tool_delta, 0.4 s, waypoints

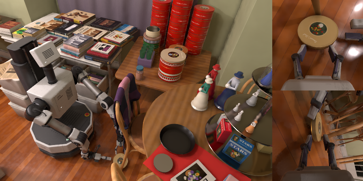R -180 1610 802, 96 28 -3, 24 -88 -42, 35. L -80 1617 866, 3 83 -56, -100 0 -5, 69. Camera 1671, 3 68 73, 100 -4 0

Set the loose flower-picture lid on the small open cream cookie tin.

R502489519497495493500 L503500503501499500499
